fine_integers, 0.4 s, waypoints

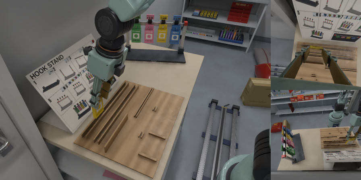R 656 -34 1004, 26 1 -97, -3 -100 -2, 57. Base. Camera 293 427 1529, 31 -70 -64, -91 -42 1
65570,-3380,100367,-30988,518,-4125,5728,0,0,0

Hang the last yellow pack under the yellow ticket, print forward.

63912,-18549,101983,-31093,5076,-4089,4806,2,8,1
